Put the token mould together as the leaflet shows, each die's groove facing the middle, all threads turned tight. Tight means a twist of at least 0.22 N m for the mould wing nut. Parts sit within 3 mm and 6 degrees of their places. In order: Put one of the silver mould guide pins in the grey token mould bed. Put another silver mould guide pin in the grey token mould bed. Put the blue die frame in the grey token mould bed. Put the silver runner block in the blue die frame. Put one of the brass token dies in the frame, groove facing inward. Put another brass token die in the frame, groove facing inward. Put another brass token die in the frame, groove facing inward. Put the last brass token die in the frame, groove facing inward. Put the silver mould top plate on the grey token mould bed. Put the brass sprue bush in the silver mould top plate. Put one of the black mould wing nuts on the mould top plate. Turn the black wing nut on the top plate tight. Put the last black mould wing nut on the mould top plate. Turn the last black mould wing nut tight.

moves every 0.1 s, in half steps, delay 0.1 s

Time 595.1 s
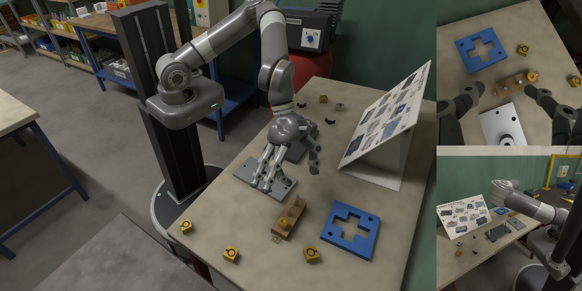C541 R545641375519586452411494455062t500448676i530625657m500533678r470625657e534564506

Rt500512500m500495500
Rt500512500
Rt500512500m500498500
Rt500512500
Rt500507498i500498502m500489497r500498502
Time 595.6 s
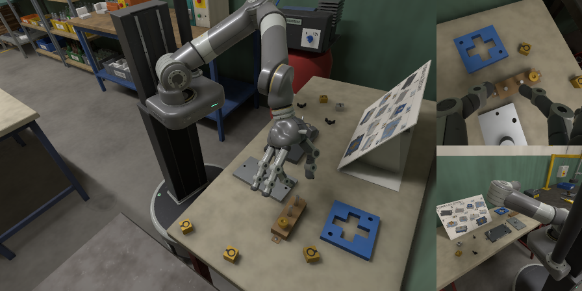C541 R545642375519586452411494455039t500464676i530625657m500527678r470625657e534565506

Rt500501500i500501500m500499500r500501500
Rt500503500m500502501
Rt500501500m500502501
R500516500t500505500
R501538499t500505500
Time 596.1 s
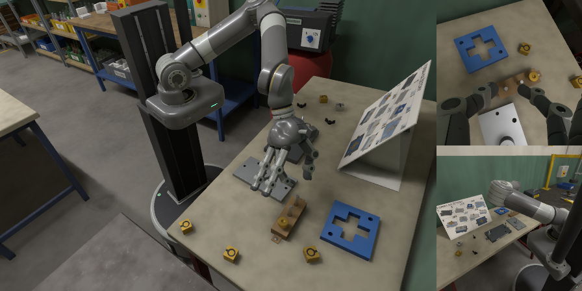C541 R545642375519586452411494455032t500470676i530624657m500525678r470624657e534565506

R501554499501500501500t500501500i500500499
R501558499t500509497i500498501m500484495r500498501
R501554499t500502500i500501499m500498500r500501499e516536494
R500550500t500510497i500501499m500487495r500499501
R500542500t500498501i500503497m500508502r500503497
